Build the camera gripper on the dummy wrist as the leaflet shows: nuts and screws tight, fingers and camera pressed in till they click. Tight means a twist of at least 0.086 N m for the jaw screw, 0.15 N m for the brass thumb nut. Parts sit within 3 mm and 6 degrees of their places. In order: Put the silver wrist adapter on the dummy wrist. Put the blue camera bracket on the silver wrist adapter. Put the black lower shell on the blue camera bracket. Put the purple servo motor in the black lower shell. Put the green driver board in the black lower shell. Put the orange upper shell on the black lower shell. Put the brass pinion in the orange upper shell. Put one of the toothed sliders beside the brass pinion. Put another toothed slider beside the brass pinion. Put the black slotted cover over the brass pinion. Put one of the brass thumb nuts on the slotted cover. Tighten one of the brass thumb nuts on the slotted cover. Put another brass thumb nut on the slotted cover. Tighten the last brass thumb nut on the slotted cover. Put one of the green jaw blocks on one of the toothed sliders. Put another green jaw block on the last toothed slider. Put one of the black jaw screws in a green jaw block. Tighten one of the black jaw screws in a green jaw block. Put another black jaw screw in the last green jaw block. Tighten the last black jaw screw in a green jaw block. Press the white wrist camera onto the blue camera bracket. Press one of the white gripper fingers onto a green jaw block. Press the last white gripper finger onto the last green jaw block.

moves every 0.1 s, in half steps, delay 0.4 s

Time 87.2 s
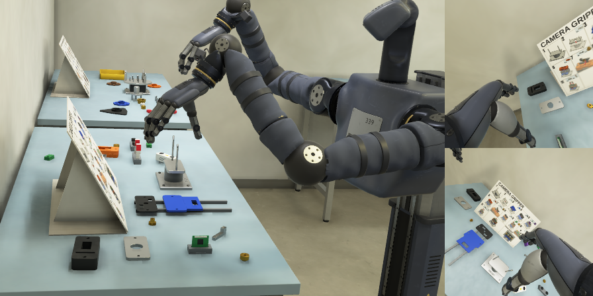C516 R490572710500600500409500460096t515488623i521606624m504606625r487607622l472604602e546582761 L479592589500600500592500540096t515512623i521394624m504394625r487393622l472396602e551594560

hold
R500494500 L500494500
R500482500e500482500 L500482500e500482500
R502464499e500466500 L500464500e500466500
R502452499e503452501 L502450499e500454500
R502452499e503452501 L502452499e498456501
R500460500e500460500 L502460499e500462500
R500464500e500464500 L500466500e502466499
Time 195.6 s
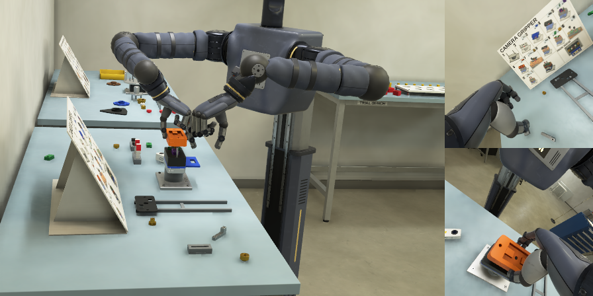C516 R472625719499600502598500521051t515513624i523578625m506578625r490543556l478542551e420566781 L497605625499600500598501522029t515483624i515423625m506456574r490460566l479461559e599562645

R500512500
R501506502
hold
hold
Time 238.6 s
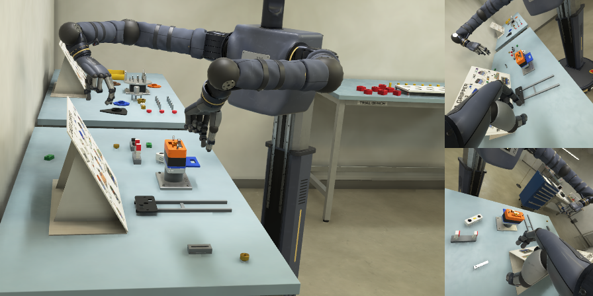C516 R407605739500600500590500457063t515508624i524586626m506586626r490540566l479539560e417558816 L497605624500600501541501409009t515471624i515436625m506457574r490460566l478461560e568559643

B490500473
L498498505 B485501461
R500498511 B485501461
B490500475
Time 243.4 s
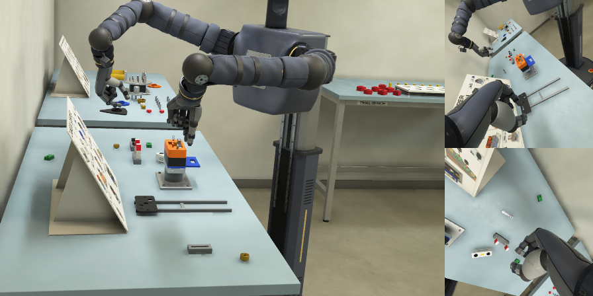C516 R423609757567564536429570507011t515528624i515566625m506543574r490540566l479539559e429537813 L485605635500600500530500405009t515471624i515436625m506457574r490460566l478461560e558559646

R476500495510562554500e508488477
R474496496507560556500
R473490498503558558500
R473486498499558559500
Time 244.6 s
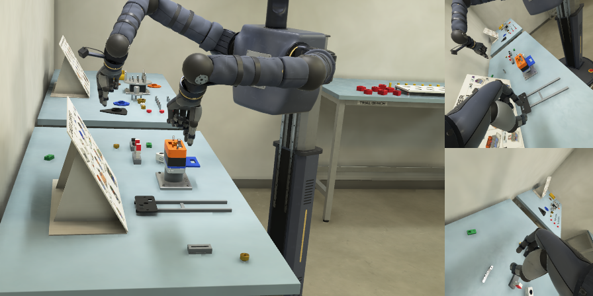C516 R408609753499600500460500592013t515527624i515567625m506543574r490540566l478539559e434529800 L485605635500600500530500405009t515471624i515436625m506457574r490460566l478461560e558559646

R499594498e475574493
R500600500e478580494
R500598500e483578492
R500586500e488572497
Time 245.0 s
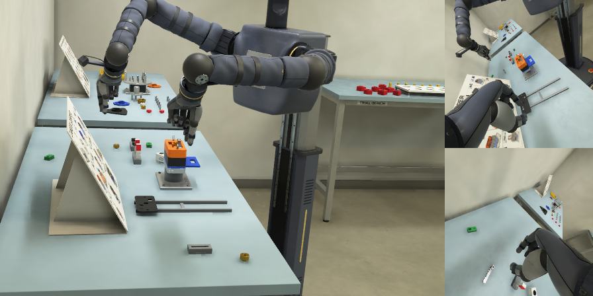C516 R408618753500600500460500591013t515527624i515567625m506543574r490540566l478539559e432533799 L486605635500600500530500405009t515471624i515436625m506457574r490460566l478461560e558559646

R501572502
R501554502
R502534499e498528496
R502516499e498520501
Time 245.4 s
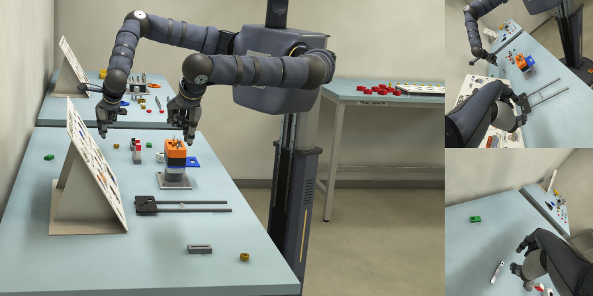C516 R408639753500600500460500591013t515527624i515567625m506543574r490540566l478539559e428549797 L485605635500600500530500405009t515471624i515436625m506457574r490460566l478461560e558559646

hold
hold
hold
hold
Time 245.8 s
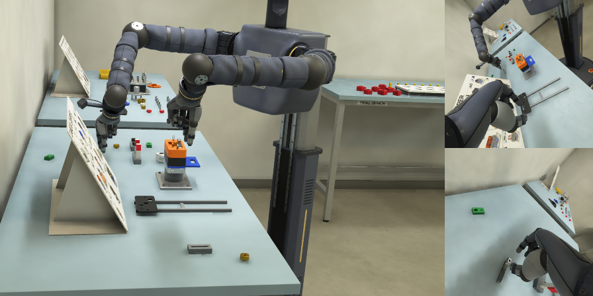C516 R408649753500600500460500591013t515527624i515567625m506543574r490540566l478539559e427559796 L485605635500600500530500405009t515471624i515436625m506457574r490460566l478461560e558559646

R500516500
R503530501
R503532501
R501524502
R501522502e499526503 Le500498500
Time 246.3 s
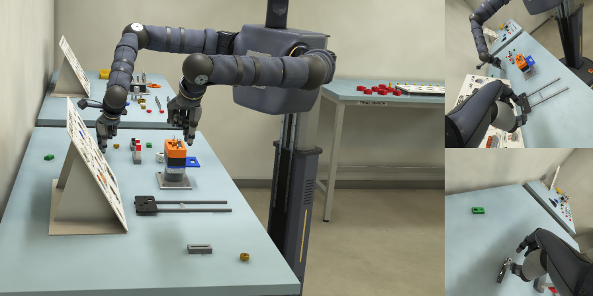C516 R408650753500600500460500591013t515527624i515567625m506543574r490540566l478539559e427560796 L485605635500600500530500405009t515471624i515436625m506457574r490460566l478461560e558559646

R500520500e499526509
R500512500499502498500e500516504
Re500504500
R500500500500500500500
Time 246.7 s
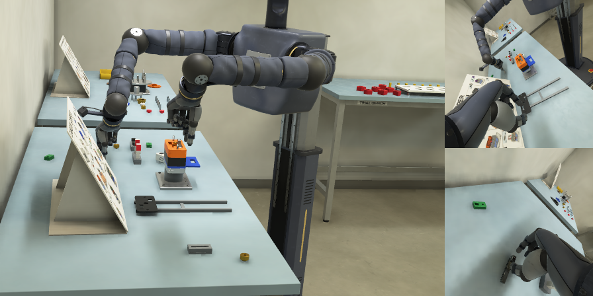C516 R409656753500600500459500591013t515527624i515567625m506543574r490540566l478539559e427564795 L485605635500600500530500405009t515471624i515436625m506457574r490460566l478461560e558559646

hold
Rt500505500i500497500
Rt500506500i500496500
Ri500496500
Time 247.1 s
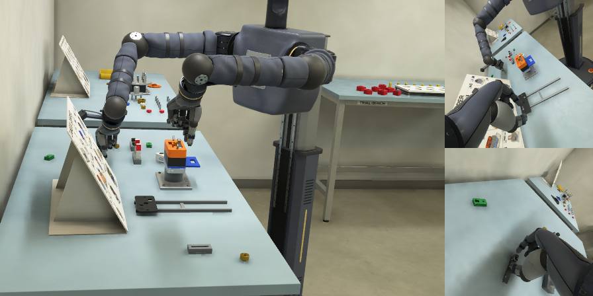C516 R409658753501600500460500592013t515527624i515567625m506543574r490540566l478539559e427567796 L485605635500600500530500405009t515471624i515436625m506457574r490460566l478461560e558559646

Rt500504500i500496500
Rt500504500i500496500
Rt500504500i501495500
Rt500499500i501495500
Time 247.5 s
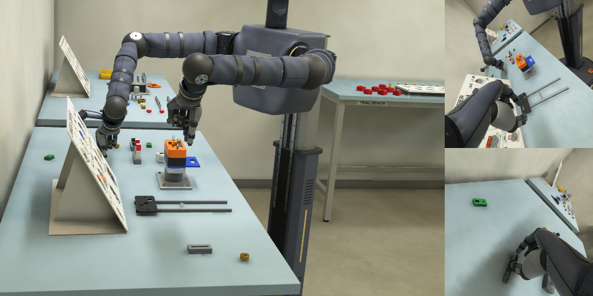C516 R409658753500600500460500592007t515531624i515564625m506543574r490540566l478539559e427567796 L485605635500600500530500405009t515471624i515436625m506457574r490460566l478461560e558558646

Rt500503499i500496499r500500499
Rt501508497i501493497m500500498r500500498l500500498
Rt501513496i501491496m500500497r500500497l501500497
Rr500500497
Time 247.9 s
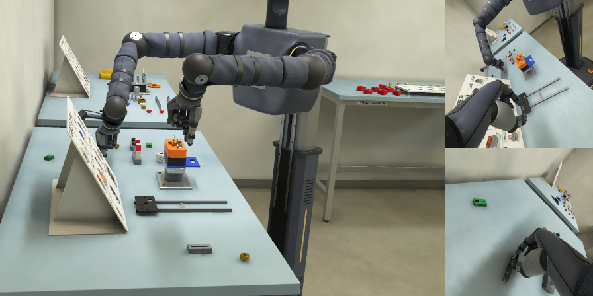C516 R409658753500600500460500592003t515534625i516561626m506543574r490540566l478539559e427567796 L485605635500600500530500405009t515471624i515436625m506457574r490460566l478461560e558558646

Ri502490497m500500497r500500497l501501498
Rm500500497r500500497l501501498
Rm500500497r500500497l500500498
Rm500500497r500500497l500500498
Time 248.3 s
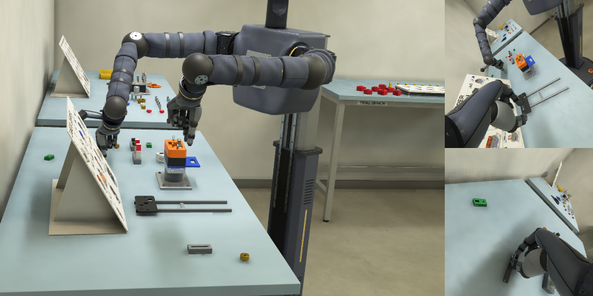C516 R409658753500600500460500592001t515535624i516559625m506543572r490540564l479539557e427567796 L485605635500600500530500405009t515471624i515436625m506457574r490460566l478461560e558558646

hold
Rm500500497r500501497l500501498
hold
Rt502511497m500500497l500501498
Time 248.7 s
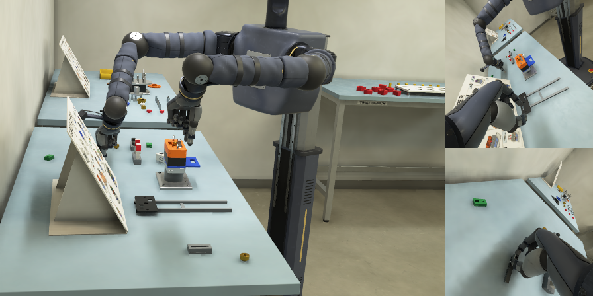C516 R409658753500600500460500592001t515535624i516559625m506544569r490540560l479540554e427567796 L485605635500600500530500405009t515471624i515436625m506457574r490460566l478461560e558558646

R500494500
R500474500m500501498r499501499l500501499
R500448500
R500420500
R501398502m500501499r500502499
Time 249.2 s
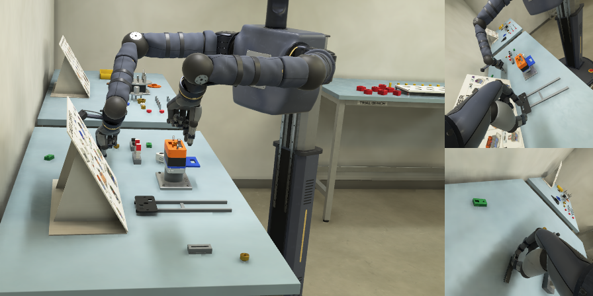C516 R409658753500600500460500592001t515535624i516559625m506544565r490541557l479541552e427567796 L485605635500600500530500405009t515471624i515436625m506457574r490460566l478461560e558558646

R500386500e501434523
R500384500e504434520
R500384500e506442519
R500388500e510442518
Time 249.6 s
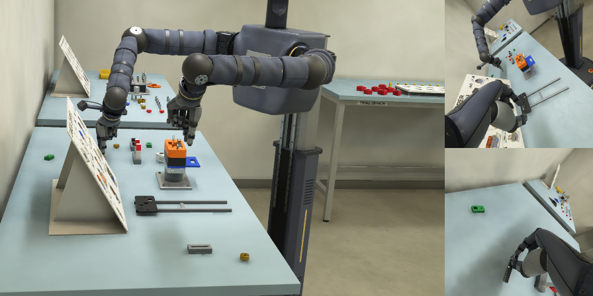C516 R409648753500600500460500592002t516535624i516559625m506545563r490541557l478542551e426562798 L485605635500600500530500405009t515471624i515436625m506457574r490460566l478461560e558558646

R500404500e514438507
R500426500e516444502
R500460500
R500486500
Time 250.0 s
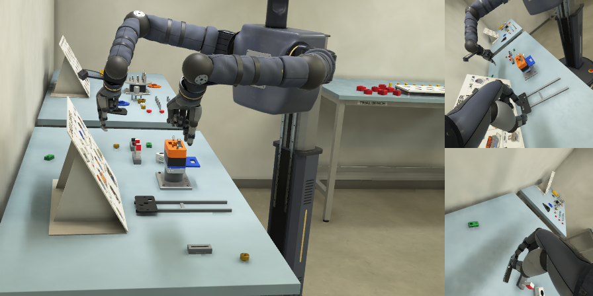C516 R409623753500600500460500592002t516535624i516559625m506546563r490543556l478542551e427548804 L485605635500600500530500405009t515471624i515436625m506457574r490460566l478461560e558558646

hold
hold
R531522471499466483500
R562540441496432465500
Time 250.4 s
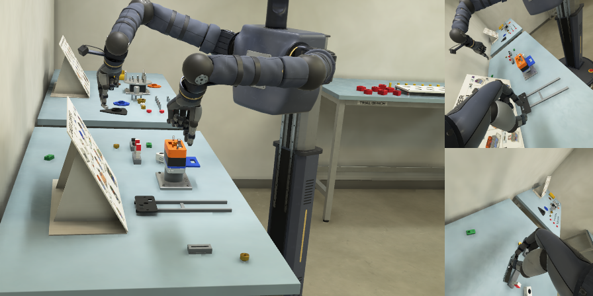C516 R409607753500600500460500592002t516535624i516559625m506546563r490543556l478542551e429538805 L486605635500600500530500405009t515471624i515436625m506457574r490460566l478461560e558559646

R577544432493418459500
R581538435492418462500e498514481
R581532441491416465500
R581524446490414465500
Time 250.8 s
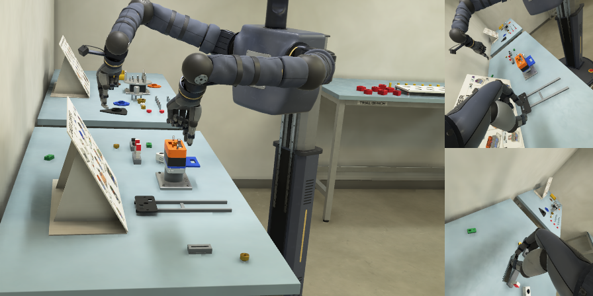C516 R411609751505600500452503588002t516535624i516559625m506546563r490543556l478542551e429539804 L485605635500600500530500405009t515471624i515436625m506457574r490460566l478461560e558558646

R583516449487414469500
R581510455485414474500e498514494
R578506458482414477500e498512496
R575498461479414481500e496514502
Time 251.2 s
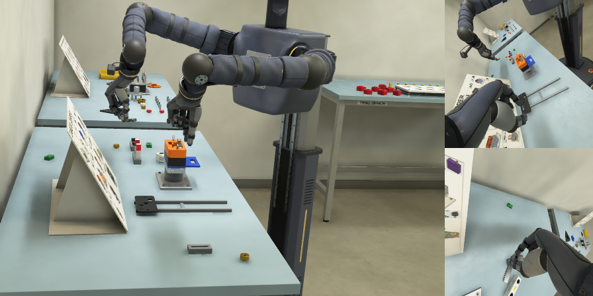C516 R429617737532595508414525544002t516535624i516559625m506546563r490543556l478542551e429543800 L485605635500600500530500405009t515471624i515436625m506457574r490460566l478461560e558558646

R572492465477412486500e495518504
R566486467472412490500e495516509
R559480470470414496500e495514513
R551474472465416500500e493514520
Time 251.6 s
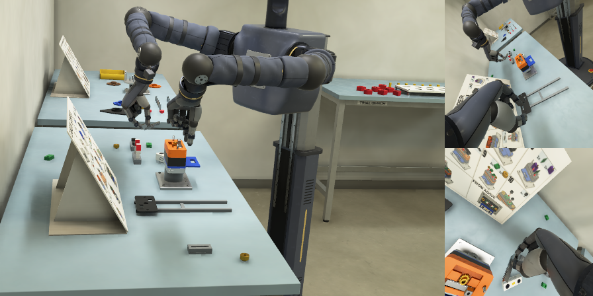C516 R447620728540588523412545483002t516535624i516559625m506546563r490543556l478542551e428546797 L485605635500600500530500405009t515471624i515436625m506457574r490460566l478461560e558558646

R543470473461420506500e494508527
R535464476457422512500
R526460480456428519500
R516460482457436523500
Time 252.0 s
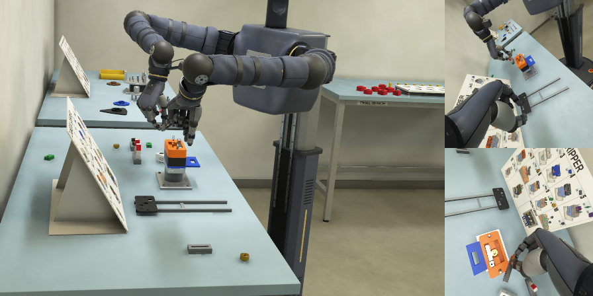C516 R461617721529591530447542426002t516535624i516559625m506546563r490543556l478542551e427549798 L485605635500600500530500405009t515471624i515436625m506457574r490460566l478461560e558558646

R507474491472462516500
R501490497489486505500
hold
hold
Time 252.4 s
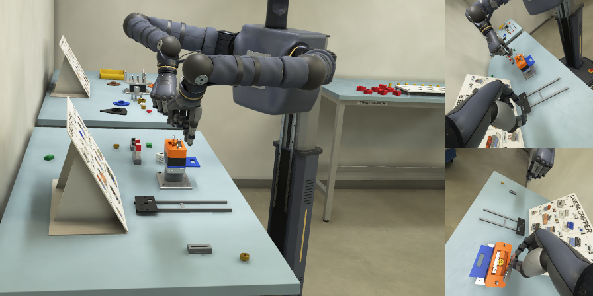C516 R468610715508599512496513401002t516535624i516559625m506546563r490543556l478542551e426551804 L485605635500600500530500405009t515471624i515436625m506457574r490460566l478461560e558558646

R500530500
R500560500
R500572500e497536493
R498568501e498530494
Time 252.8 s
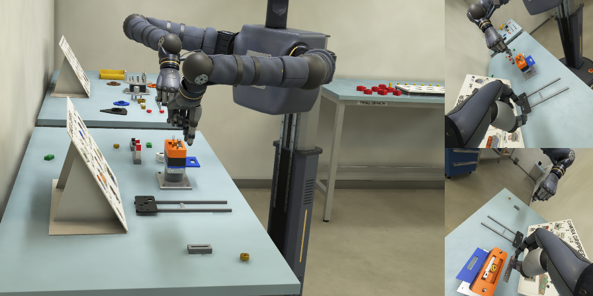C516 R469607713500600500514500401002t516535624i516559625m506546563r490543556l478542551e426552807 L485605635500600500530500405009t515471624i515436625m506457574r490460566l478461560e558558646

R501552502
R503532501
R501516502
R500504500
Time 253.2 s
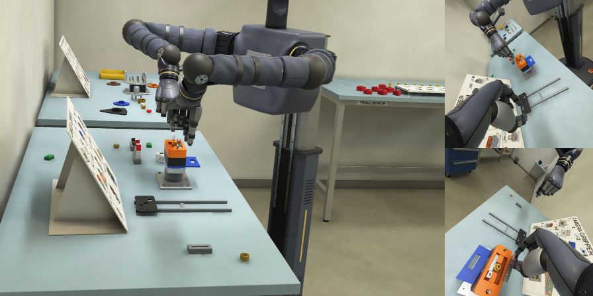C516 R469617713500600500514500401002t516535624i516559625m506546563r490543556l478542551e425558806 L485605635500600500530500405009t515471624i515436625m506457574r490460566l478461560e558558646

hold
hold
hold
hold
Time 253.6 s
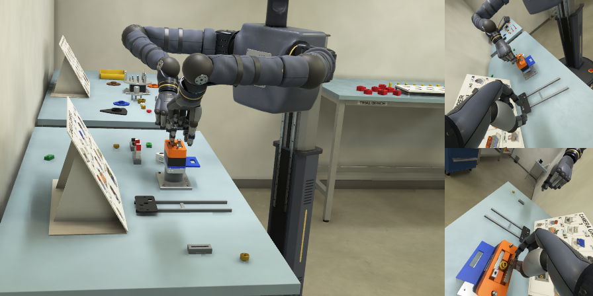C516 R469625714500600501514500401002t516535624i516559625m506546563r490543556l478542551e425562806 L485605635500600500530500405009t515471624i515436625m506457574r490460566l478461560e558558646

hold
R502502499500496504500t503511497
R501506497499494509500
R501508497
R500508500
R499506503t500511496
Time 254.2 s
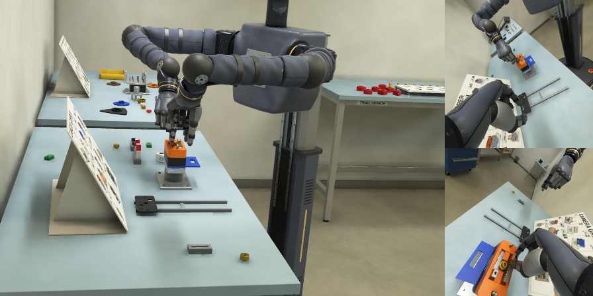C516 R469625713500600500513500401002t516535624i516559625m506546563r490543556l478542551e425562806 L485605635500600500530500405009t515471624i515436625m506457574r490460566l478461560e558558646

R499506503
R501508502
R500508500
hold
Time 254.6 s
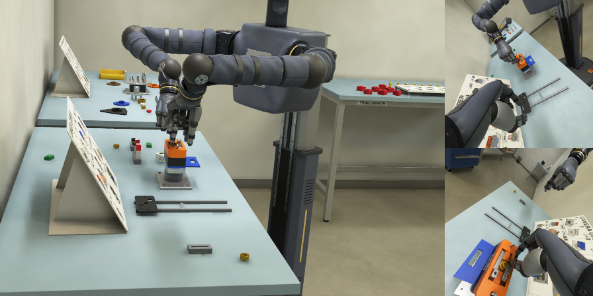C516 R469627713496600500516501401002t518535624i516559625m506546563r490543556l478542551e425562804 L485605635500600500530500405009t515471624i515436625m506457574r490460566l478461560e558558646

hold
hold
hold
hold
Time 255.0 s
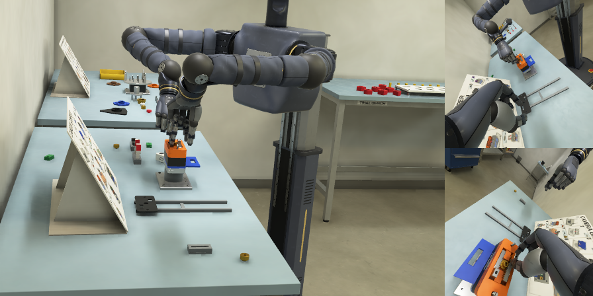C516 R469628713496600500516500401002t517536624i516560625m506546563r490543556l478542551e425563804 L485605635500600500530500405009t515471624i515436625m506457574r490460566l478461560e558558646

R500502500
R500498500
R498498501500496500500
hold
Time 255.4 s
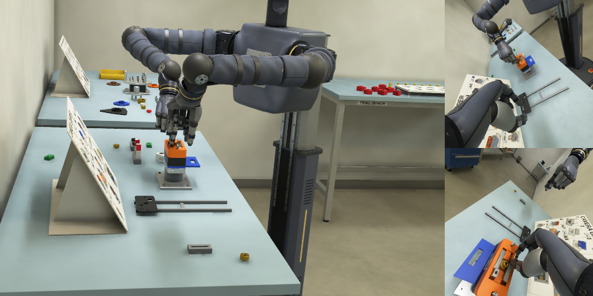C516 R469628713496600500516501401002t516536624i516560625m506546563r490543556l478542551e425563804 L485605635500600500530500405009t515471624i515436625m506457574r490460566l478461560e558558646

R496500502498496501500
R498502501
R499506503
R500506500
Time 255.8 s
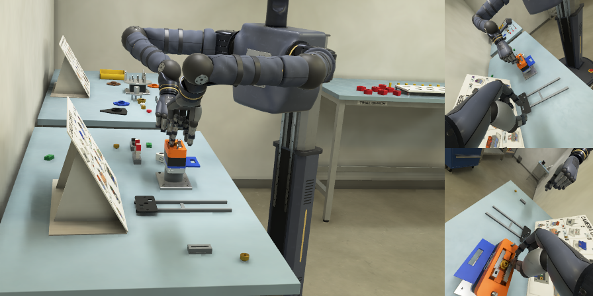C516 R469627713497600500517501401002t517536624i516560625m506546563r490543556l478542551e425563804 L485605635500600500530500405009t515471624i515436625m506457574r490460566l478461560e558558646

R500504500
hold
hold
Rt500510497i501489496
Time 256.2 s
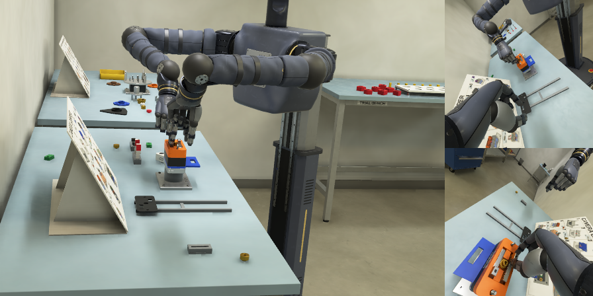C516 R469628713496600499519500402002t517536624i516560625m506546563r490543556l478542551e425563805 L485605635500600500530500405009t515471624i515436625m506457574r490460566l478461560e558558646

hold
hold
R500502500
R502506499
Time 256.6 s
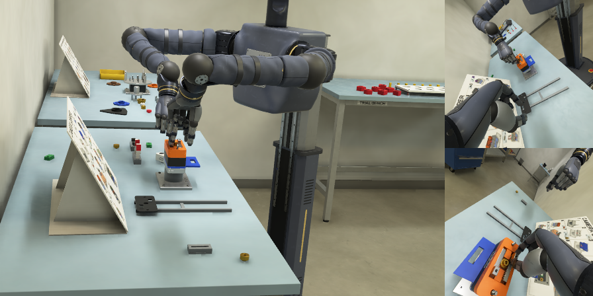C516 R469628713496600499519500402002t517536624i516560625m506546563r490543556l478542551e425564805 L485605635500600500530500405009t515471624i515436625m506457574r490460566l478461560e558558646

hold
hold
hold
hold
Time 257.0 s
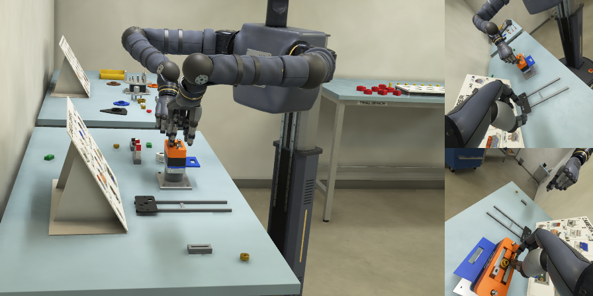C516 R469629713496600499519500402002t516535624i516559625m506546563r490543556l478542551e425564805 L485605635500600500530500405009t515471624i515436625m506457574r490460566l478461560e558558646

hold
Rt501506499i501495499
Rt500499500i500499500
Rt500499500i500502500
Rt500498500i500503500
Rt500498500i499504500
hold
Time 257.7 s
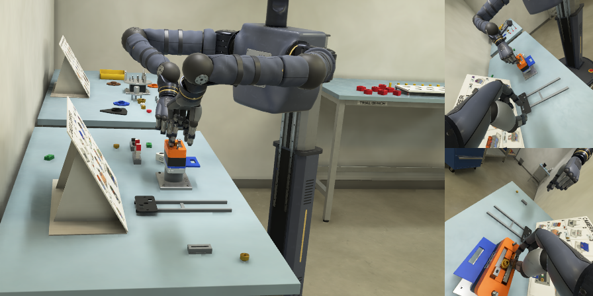C516 R469629713496600499519500402003t516535624i516559625m506546563r490543556l478542551e425564805 L485605635500600500530500405009t515471624i515436625m506457574r490460566l478461560e558558646

hold
Ri500502500
Ri500502500
Ri500502500
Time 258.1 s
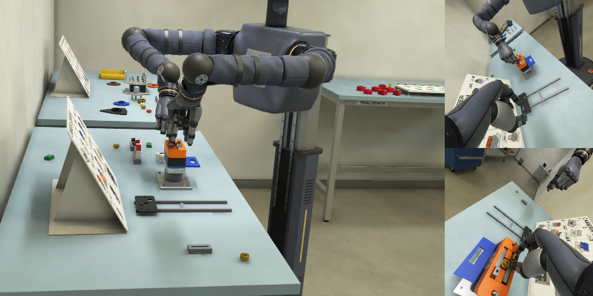C516 R469629713496600499519500402006t516532625i516561625m506546563r490543556l478542551e425564805 L485605635500600500530500405009t515471624i515436625m506457574r490460566l478461560e558558646

hold
Ri499502500
hold
Lt500501500i500498500
Lt500510502i500487502m500499509
Lt500524502i503474502m498486534
Ri500500501 Lt500535500i507466500m498463547
Lt500530498i506474498m499447539
Lt500520496i506483496m502451518
